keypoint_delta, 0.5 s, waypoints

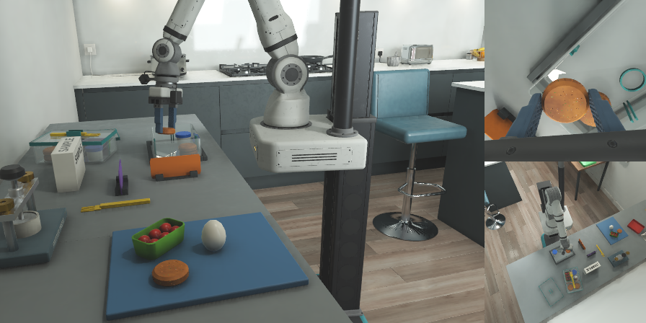R -235 290 1195, -7 98 -16, 40 17 90, 55. Base. Camera 383, -1 32 95, 100 2 0

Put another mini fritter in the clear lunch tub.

R499536497502501505498499498 B500500500
